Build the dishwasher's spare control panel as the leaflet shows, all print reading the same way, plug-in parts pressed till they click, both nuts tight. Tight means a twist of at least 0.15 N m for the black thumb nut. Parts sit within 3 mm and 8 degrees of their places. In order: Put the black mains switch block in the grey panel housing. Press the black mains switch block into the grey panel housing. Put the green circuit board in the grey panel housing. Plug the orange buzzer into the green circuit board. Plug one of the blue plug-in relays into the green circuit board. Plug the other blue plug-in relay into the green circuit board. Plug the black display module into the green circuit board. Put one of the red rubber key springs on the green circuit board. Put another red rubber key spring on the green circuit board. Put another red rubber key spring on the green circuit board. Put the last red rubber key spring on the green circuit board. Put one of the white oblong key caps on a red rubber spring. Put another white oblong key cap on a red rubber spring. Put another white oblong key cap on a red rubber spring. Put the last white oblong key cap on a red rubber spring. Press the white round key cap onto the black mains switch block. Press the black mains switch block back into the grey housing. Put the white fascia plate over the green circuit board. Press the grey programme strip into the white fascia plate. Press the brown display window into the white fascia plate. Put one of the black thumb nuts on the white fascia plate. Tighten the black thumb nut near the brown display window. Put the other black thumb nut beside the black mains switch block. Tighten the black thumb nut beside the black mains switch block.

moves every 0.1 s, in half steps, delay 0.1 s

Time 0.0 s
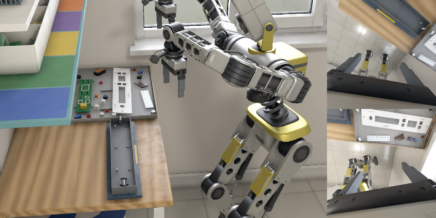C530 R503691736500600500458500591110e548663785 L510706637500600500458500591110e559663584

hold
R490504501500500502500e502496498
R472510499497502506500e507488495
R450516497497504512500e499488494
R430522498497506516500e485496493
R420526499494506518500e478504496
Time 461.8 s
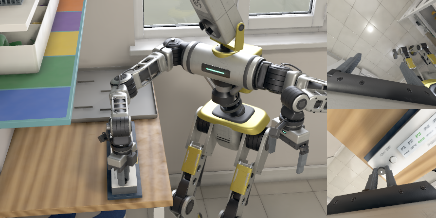C530 R468755565500600500543500590021e465704637 L594721547500600500448500585110e655688579

hold
hold
R500500498500502500514
R500500498500502500510
hold
hold
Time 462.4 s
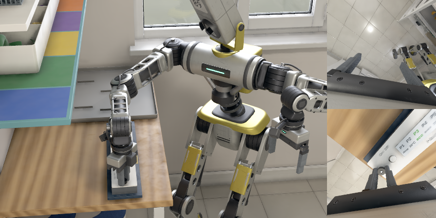C530 R468755565500600501547499588021e465704637 L594721547500600500448500585110e655688579

hold
hold
R498498500500500500507
R498484500
R500466500498498500526
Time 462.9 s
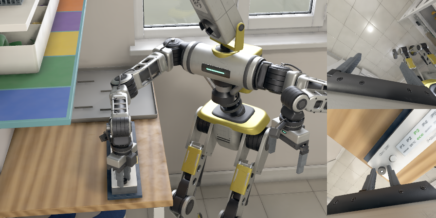C530 R468755565500600501547499588032e466704636 L594721547500600500448500585110e655688579

R499448506498494500500e487472507
R499440516500488500516e481468514
R497440530500482500500
R496446542500480500510
R497454554500478500500
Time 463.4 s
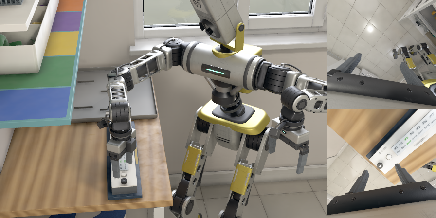C530 R468742568500600500540500592074e461698639 L594722547500600501448500585110e655688579

R498466562502478500509
R498472566502478498500e455488552
R496472566500476498508e457476558
R494472570500476500500e461474559
R493474572502478500503e464470563
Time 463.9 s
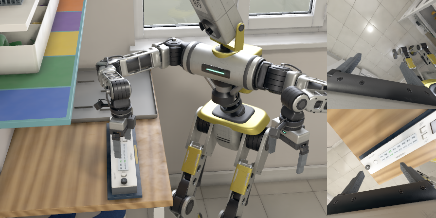C530 R467732585500600499519501598101e449694653 L594721547500600501448500585110e655688579

R493480572502480498500e468480561
R493482572502482498504e472488560
R493484572502480500500e476482562
R496486570502482500500e480480562
R497486556500486498500e485488551
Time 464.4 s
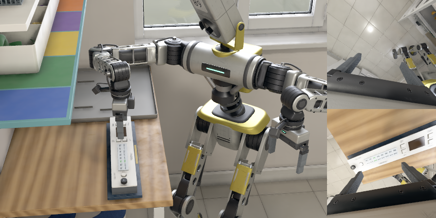C530 R465726606499600500498500600108e440687674 L594722547500600501448500585110e655688579

R496490540500490498500
R498496520502494500500
hold
hold
hold
